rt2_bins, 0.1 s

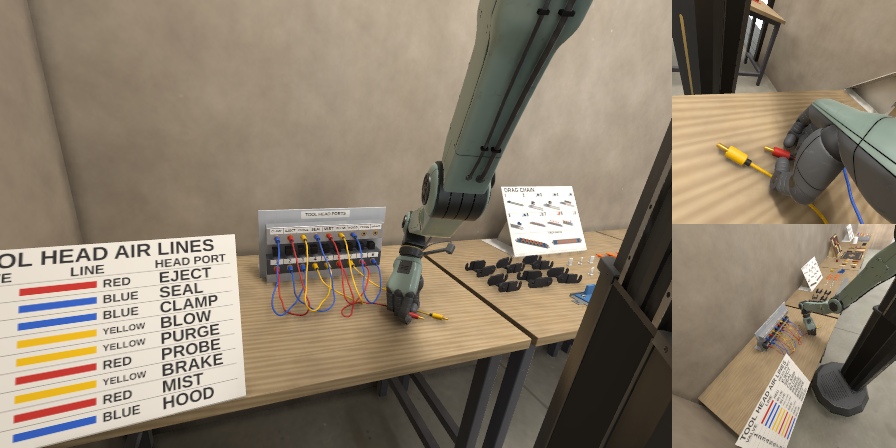R 209 -332 -3, -16 1 -99, 11 99 0, 9, tips 22 36 128, 23 76 130, 7 52 89, -13 48 79. Base. Camera 103 386 491, 41 -85 -32, -89 -45 6

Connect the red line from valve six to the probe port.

0 128 128 128 128 128 128 242 128 130 128 128 125 128 128 128 128 128 128 128 128 128 128
